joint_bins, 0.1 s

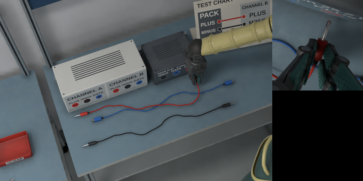R joints 144 38 27 111 -55 -60 64, 686 -274 64, 0 0 -100, -40 -92 0, 15. Torso joints 506. Camera -40 609 1850, 42 -31 -85, -68 -73 -7

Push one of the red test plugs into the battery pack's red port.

127 128 128 126 128 128 127 0 128
